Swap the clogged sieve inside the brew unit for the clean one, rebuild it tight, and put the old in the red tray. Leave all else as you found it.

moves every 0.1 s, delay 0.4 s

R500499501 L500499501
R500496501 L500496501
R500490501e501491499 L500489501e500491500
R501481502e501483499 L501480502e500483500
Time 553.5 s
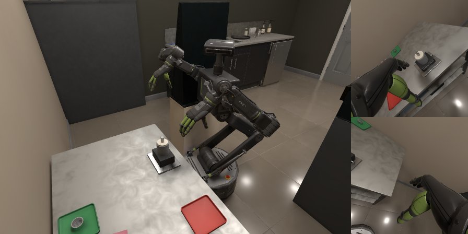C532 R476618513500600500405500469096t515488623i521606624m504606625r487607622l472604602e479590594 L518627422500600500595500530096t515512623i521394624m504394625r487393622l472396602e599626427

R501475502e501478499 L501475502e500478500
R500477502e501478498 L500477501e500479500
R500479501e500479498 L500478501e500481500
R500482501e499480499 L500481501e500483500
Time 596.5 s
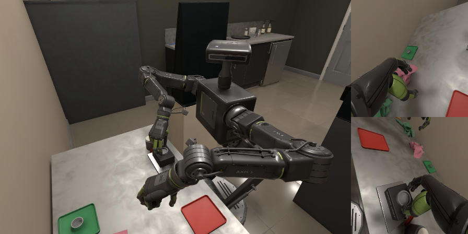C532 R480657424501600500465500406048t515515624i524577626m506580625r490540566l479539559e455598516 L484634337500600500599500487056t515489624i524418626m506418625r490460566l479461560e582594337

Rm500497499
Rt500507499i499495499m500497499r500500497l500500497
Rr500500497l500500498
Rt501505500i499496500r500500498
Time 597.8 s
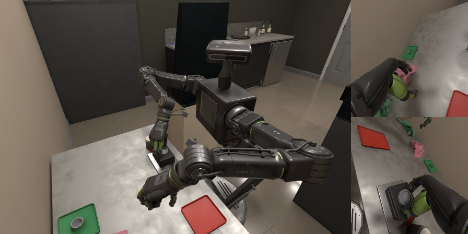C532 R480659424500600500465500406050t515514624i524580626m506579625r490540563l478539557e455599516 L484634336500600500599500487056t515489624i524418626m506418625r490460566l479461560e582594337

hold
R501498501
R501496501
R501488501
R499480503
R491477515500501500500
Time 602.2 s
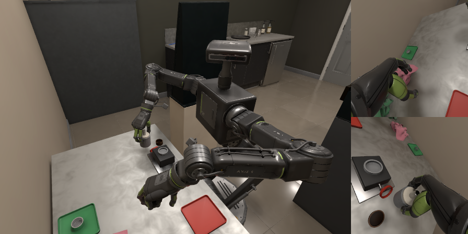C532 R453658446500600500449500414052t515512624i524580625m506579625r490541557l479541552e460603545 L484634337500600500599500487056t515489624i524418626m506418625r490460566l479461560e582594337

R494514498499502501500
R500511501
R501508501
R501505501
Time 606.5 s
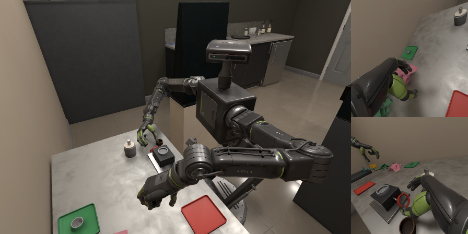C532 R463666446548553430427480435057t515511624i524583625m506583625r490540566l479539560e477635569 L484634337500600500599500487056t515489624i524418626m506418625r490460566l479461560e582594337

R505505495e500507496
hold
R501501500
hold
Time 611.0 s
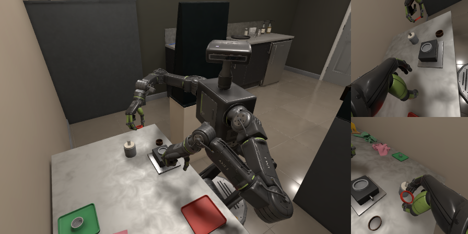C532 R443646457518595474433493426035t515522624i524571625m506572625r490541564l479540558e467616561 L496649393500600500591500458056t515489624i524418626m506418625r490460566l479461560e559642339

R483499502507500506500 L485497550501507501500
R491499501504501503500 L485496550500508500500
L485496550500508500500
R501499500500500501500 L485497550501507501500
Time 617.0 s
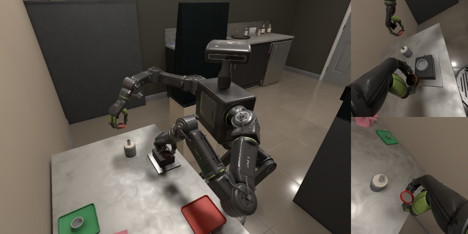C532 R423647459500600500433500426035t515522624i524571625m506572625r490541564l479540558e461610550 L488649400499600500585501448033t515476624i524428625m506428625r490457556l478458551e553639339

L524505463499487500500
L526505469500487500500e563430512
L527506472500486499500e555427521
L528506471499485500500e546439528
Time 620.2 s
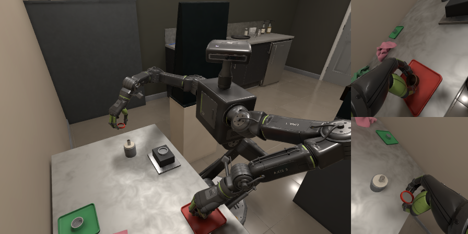C532 R423647459500600500433500426035t515522624i524571625m506572625r490541564l479540558e461610550 L522671351500600500600500508033t515476624i524428625m506428625r490457556l478458551e613588352

Lt500505500i500495500m500495500
Lt501510500i500491500m500491500r500502504l500502504
Lt501508500i500495500m500495500r500501504l500501503
Lt500504500r500502507l501502506
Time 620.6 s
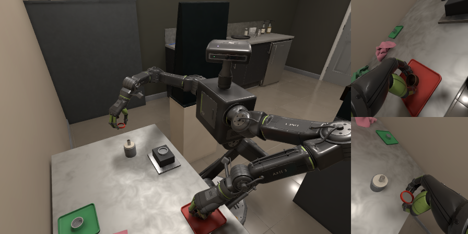C532 R423647459500600500433500426035t515522624i524571625m506572625r490541564l479540558e461610550 L522672351500600500600500508036t514478625i524427625m506427625r490457556l478458551e613588351

Lt500502500i500499500m500499500l500500503
Lr500501505l500500503
L500496500r500500502l500500502
L500488500r500500502
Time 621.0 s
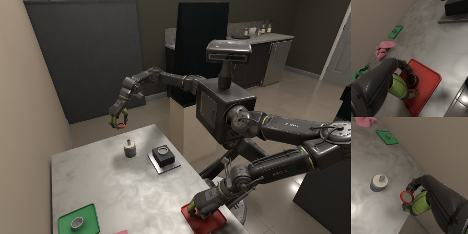C532 R423647459500600500433500426035t515522624i524571625m506572625r490541564l479540558e461610550 L522673351500600500600500508052t515487625i524420625m506419625r490459560l478459554e612588351

L499479500
L493466500l501500501
L485458500500499500500
L471464499500497500500l500501501
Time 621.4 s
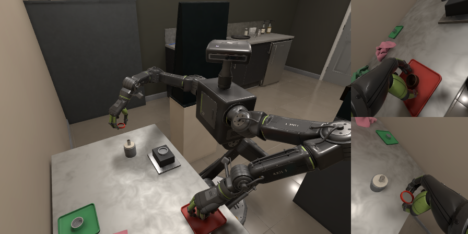C532 R423647459500600500433500426035t515522624i524571625m506572625r490541564l479540558e461610550 L522671351500600500600500508054t515488625i524419625m506419625r490460565l478460558e613588351

L459477498500495500500l500501501
L457489497500494500500
L460496497500495500500
L463499498500496500500
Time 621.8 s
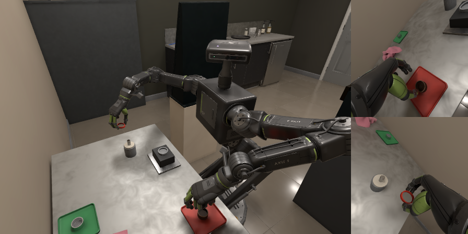C532 R423646459500600500433500426035t515522624i524571625m506572625r490541564l479540558e461610550 L515655351500600500600500510054t515488625i524419625m506419625r490460566l479461559e612587351

L468499498499496501500e457583480
L471499498499496501500e454574491
L470498499499496501500e454551497
L465498500499496500500e447542502
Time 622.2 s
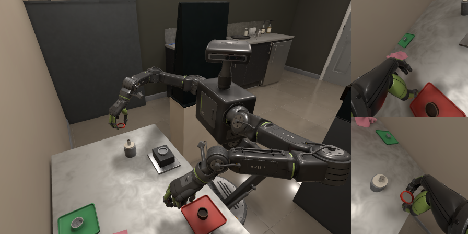C532 R423647459500600500433500426035t515522624i524571625m506572625r490541564l479540558e461610550 L499652349501600500599499516054t515488625i524419625m506419625r490460566l479461560e600600341

L456498499499495500500e438536507
L449498499499494500500
L447498498499494500500
L447498498499494501500
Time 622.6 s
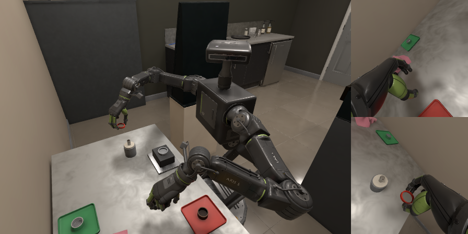C532 R423647459500600500433500426035t515522624i524571625m506572625r490541564l479540558e461611550 L484653348500600501597500524054t515488625i524419625m506419625r490460566l479461560e575635336

L448498497498494501500
L448498497498494501500
L448499497499494501500
L448499496499494501500
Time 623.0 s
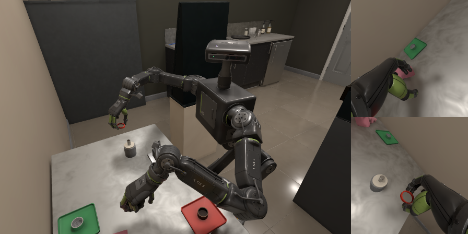C532 R423647459500600500433500426035t515522624i524571625m506572625r490541564l479540558e461610550 L463653347501600501595499532054t515488625i524419625m506419625r490460566l479461560e554642340

L448498495499494501500
L449499495499493502500
L450501496498493502500
L456506496498494501500
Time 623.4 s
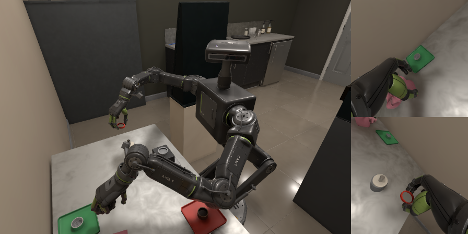C532 R423647459500600500433500426035t515522624i524571625m506572625r490541564l479540558e461610550 L437653345501600501591498542054t515488625i524419625m506419625r490460566l479461560e527639350

L464513496499496501500
L476518496499497502500
L489517496
L499512496
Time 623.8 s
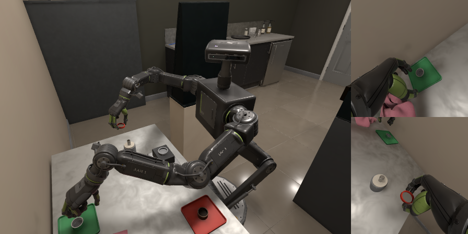C532 R423647459500600500433500426035t515522624i524571625m506572625r490541564l479540558e461610550 L418654344501600501587499549054t515488625i524419625m506419625r490460566l479461560e513632361

L502506498
hold
hold
hold
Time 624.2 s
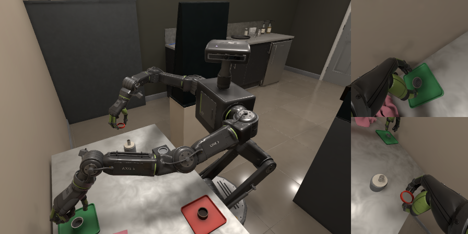C532 R422647459500600500433500426035t515522624i524571625m506572625r490541564l479540558e461610550 L409661343501600500585499552054t515488625i524419625m506419625r490460566l479461560e503625372

hold
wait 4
L503498500
hold
hold
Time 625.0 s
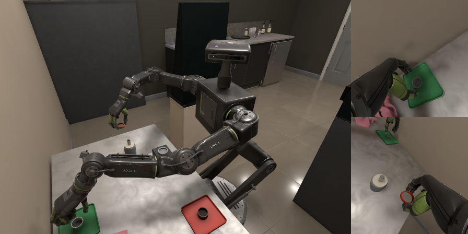C532 R423647459500600500433500426035t515522624i524571625m506572625r490541564l479540558e461610550 L409662343500600500585500552054t515488625i524419625m506419625r490460566l479461560e504627371

hold
L502509500t500498500i500501500m500501500
L502518500t500493500i499503500m500503500r500500498l500499498
L502520499t500490500i500511500m500510500r499500500l501500500
L501515499t500489500i500512500m500512500r500500501
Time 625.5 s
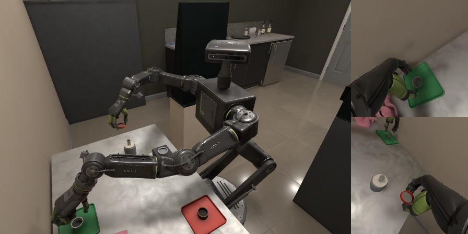C532 R423647459500600500433500426035t515522624i524571625m506572625r490541564l479540558e461610550 L409662343500600500585500552054t515488625i524419625m506419625r490460566l479461560e504627371

L501511500t500498500i500501500m500501500r500500501l500500501
L502508501t500492498i499502499m500502499r500500498l500500499
Li499503499m500502499r500500497l500500497
L502501500i500506499m500505499r500500497
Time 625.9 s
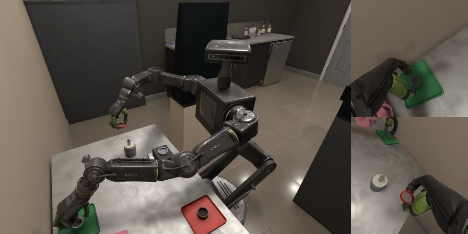C532 R423647459500600500433500426035t515522624i524571625m506572625r490541564l479540558e461610550 L409668342500600500585500552044t515482625i524423625m506423625r490460565l479461559e504630371

Lt501492499i500507499m500505499r500500497l501500497
Lt501491499r500500497
L502500500t501489498i499507499m500505499r500500497l501499498
Lt501488498r500500497l500499498
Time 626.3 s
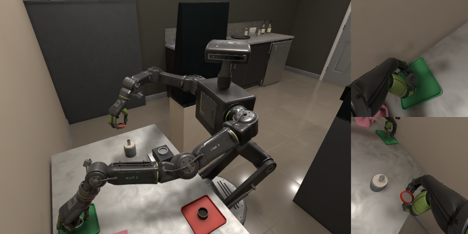C532 R423647459500600500433500426035t515522624i524571625m506572625r490541564l479540558e461610550 L409672342500600500585500552035t515477624i523427625m506427625r490460564l479461558e505632371

L502498500
L502488500m500505499r500499497l500499498
L502475501
L504459504
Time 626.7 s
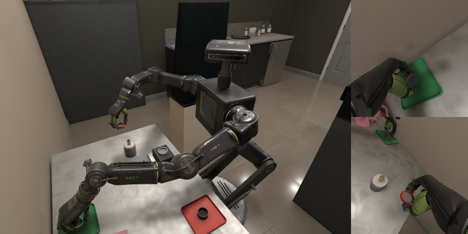C532 R423647459500600500433500426035t515522624i524571625m506572625r490541564l479540558e461610550 L409672342500600500585500552034t515477624i524428625m506428625r490460561l479461555e505632371

L509452509500502500500i499508499r500499499l500499498e502484491
L517455517500508500500e510493483
L524465526500515500500
L531479533500519499500r499499499
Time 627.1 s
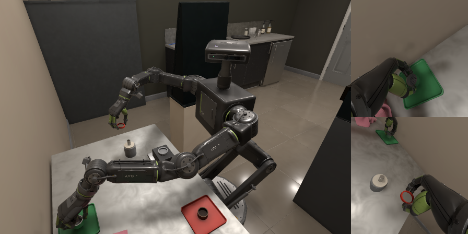C532 R422647459500600500433500426035t515522624i524571625m506572625r490541564l479540558e461610550 L409667342500600500585500552034t515477624i524428625m506428625r490459558l479459553e505630370

L535491538501521499500
L536498540501521499500
L537500540501520499500
L537500540501520499500
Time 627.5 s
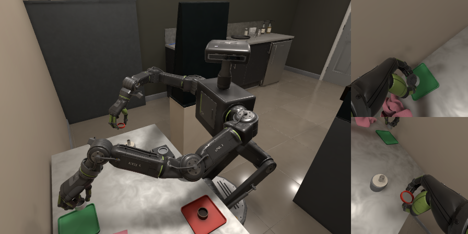C532 R423647459500600500433500426035t515522624i524571625m506572625r490541564l479540558e461610550 L416649349499600499591501542034t515477624i524428626m506428625r490459557l478458551e509629363

L536500540501521499500
L536500540501521499500e515510492
L536500541501521499500
L537499540501521499500
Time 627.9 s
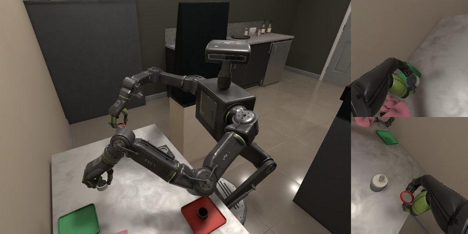C532 R423647459500600500433500426035t515522624i524571625m506572625r490541564l479540558e461610550 L431647366499600499599501513034t515477624i524428626m506428625r490458556l478458551e519637356

L537499540501520499500
L536500540501520499500
L536500541501521499500
L536499541501521499500t502488497r500499500
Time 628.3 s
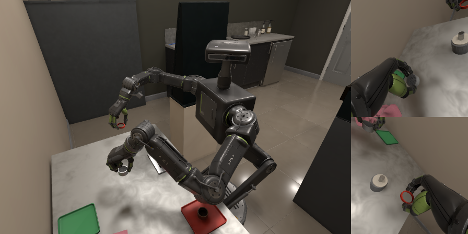C532 R423647459500600500433500426035t515522624i524571625m506572625r490541564l479540558e461610550 L446647383499600499598500482034t515477624i524428626m506428625r490458556l478458551e525642353

L536499540501521500500
L536500540501522500500
L535502539501523499500
L529505532501517499500
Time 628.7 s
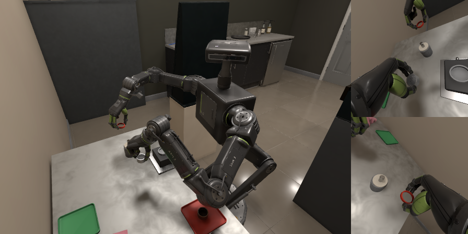C532 R423647459500600500433500426035t515522624i524571625m506572625r490541564l479540558e461610550 L461647401500600499588500453034t515477624i524428626m506428625r490458556l478458551e528646353

L522509523501509499500
L512512513501504499500
L504512505
L501507501
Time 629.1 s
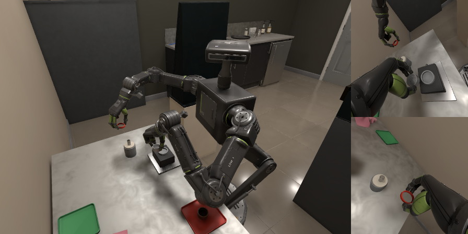C532 R423647459500600500433500426035t515522624i524571625m506572625r490541564l479540558e461610550 L476647418499600499569500427034t515477624i524428626m506428625r490457556l478458551e526649355

hold
hold
hold
hold
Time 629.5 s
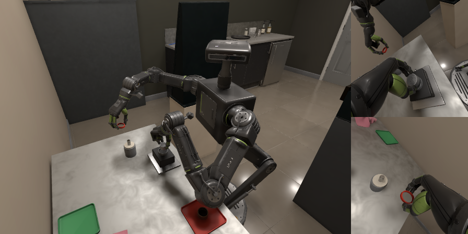C532 R423647459500600500433500426035t515522624i524571625m506572625r490541564l479540558e461610550 L482653424500600500562500422034t515477624i524428626m506428625r490457556l478458551e528653357

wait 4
L501500499
hold
hold
hold
L499499497
L497499494
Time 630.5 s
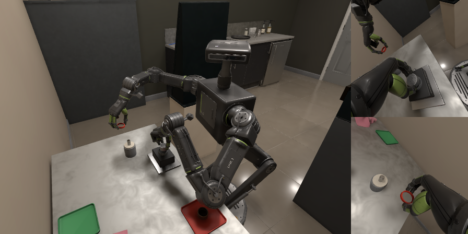C532 R423647459500600500433500426035t515522624i524571625m506572625r490541564l479540558e461610550 L482653424500600500562500422034t515477624i524428626m506428625r490457556l478458551e528653357

L498499495
hold
L501499500
hold
hold
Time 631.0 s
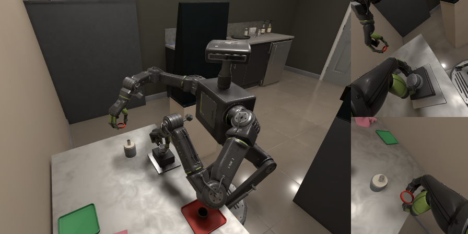C532 R423647459500600500433500426035t515522624i524571625m506572625r490541564l479540558e461610550 L481653422500600500562500422034t515477624i524428626m506428625r490457556l478458551e528653356

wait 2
L502500499506500505500
L503502498512500510500
L504503497512500509500
L503503497508500507500
L501503499504500504500
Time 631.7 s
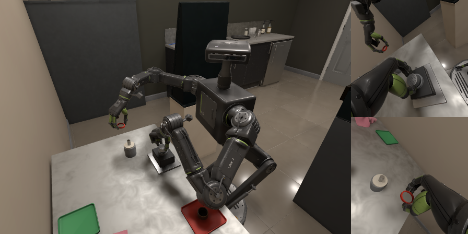C532 R423647459500600500433500426035t515522624i524571625m506572625r490541564l479540558e461610550 L481653422499600501562501422034t515477624i524428626m506428625r490457556l478458551e528653356

L501503500
L502502499
L503500497
L503500497499500499500
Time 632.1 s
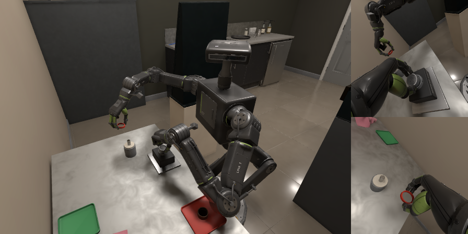C532 R423647459500600500433500426035t515522624i524571625m506572625r490541564l479540558e461610550 L481655422487598516561520423034t515477624i524428626m506428625r490457556l478458551e540660354

L502501499498500498500
L500501500495500496500
L499501501492500494500
L499501502490499492500
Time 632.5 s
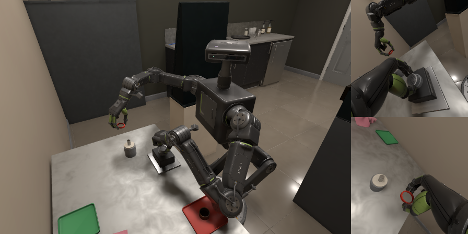C532 R423647459500600500433500426035t515522624i524571625m506572625r490541564l479540558e461611550 L481656421487598516561521423033t515476624i524427626m506428625r490457556l478458551e543660353

L499501502490499493500t501490498m500507498
L499501501493500495500
hold
L501500500499500499500
